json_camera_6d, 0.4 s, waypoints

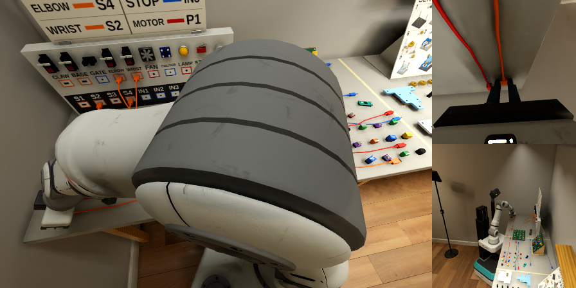R -409 181 460, -61 54 58, 19 81 -55, 15. Base. Head 21 56. Camera 498, 0 -56 -83
{"arm": {"position": [-0.409, 0.181, 0.460], "rotation": [0.769, 0.224, 0.598, 0.191, 0.813, -0.550], "gripper": 0.015}, "base": [0.000, 0.000, 0.000], "head": [0.365, 0.976]}

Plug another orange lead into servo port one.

{"arm": {"position": [-0.405, 0.172, 0.446], "rotation": [0.771, 0.223, 0.596, 0.191, 0.812, -0.551], "gripper": 0.000}, "base": [0.000, 0.000, 0.000], "head": [0.364, 0.976]}
